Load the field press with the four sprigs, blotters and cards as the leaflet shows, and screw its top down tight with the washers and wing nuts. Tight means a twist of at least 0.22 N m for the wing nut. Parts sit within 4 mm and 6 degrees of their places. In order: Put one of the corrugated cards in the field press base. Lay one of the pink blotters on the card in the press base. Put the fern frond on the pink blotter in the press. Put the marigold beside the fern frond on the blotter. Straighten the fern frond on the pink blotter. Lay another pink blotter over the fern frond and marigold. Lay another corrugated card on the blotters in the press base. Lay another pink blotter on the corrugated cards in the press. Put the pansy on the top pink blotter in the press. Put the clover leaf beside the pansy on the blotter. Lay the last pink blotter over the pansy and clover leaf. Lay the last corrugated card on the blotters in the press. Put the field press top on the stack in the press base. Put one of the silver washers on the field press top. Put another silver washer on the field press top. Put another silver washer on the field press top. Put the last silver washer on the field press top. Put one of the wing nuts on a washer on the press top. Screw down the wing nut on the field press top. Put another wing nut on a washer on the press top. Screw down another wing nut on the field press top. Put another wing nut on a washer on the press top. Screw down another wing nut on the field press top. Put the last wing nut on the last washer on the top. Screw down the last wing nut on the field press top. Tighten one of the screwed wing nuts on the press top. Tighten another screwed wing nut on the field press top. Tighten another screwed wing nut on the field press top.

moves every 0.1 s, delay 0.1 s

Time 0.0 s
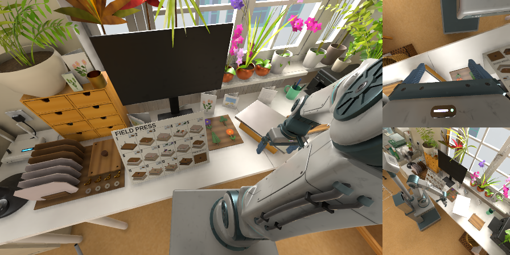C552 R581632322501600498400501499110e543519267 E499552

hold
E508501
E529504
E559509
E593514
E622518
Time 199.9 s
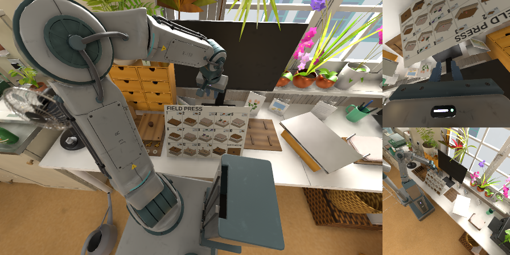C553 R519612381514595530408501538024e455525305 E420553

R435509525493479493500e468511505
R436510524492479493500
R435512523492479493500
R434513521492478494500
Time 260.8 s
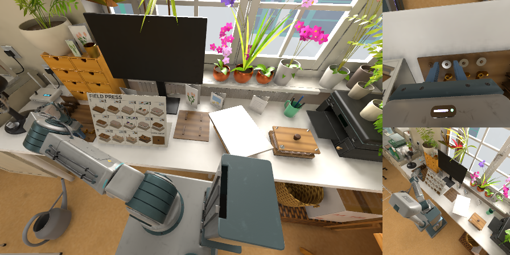C553 R332689375501600498401501511036e388599316 E420553

R500500500
R500500500500500500465
hold
hold
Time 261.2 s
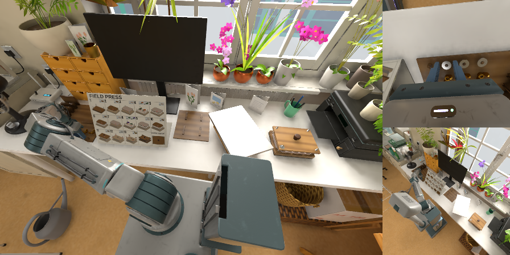C553 R331690375501600498401501511023e388599316 E420553

hold
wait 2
R504487495
R509474489
R523464478
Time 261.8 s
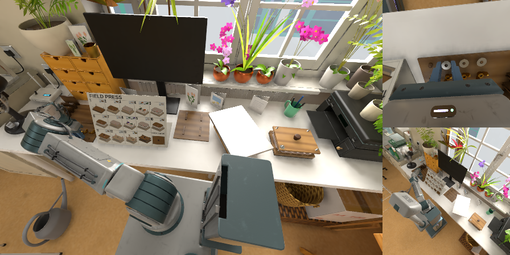C553 R333687373500600498401501511023e388597315 E420553

R538465470
R552471470e514437466
R562478478
R568484489
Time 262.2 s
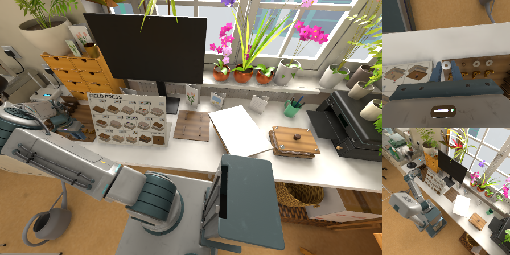C553 R349674363500600499401500511023e391573303 E420553

R571486496
R573488499
R575489499
R574489499
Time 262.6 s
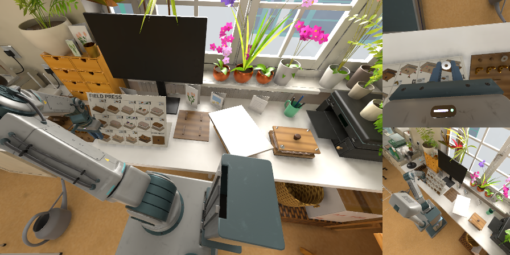C553 R378668360500600499401500511023e403554300 E420553

R572488499e532472505
R571489500e532475506
R572490501e534478508
R573490501e535480509
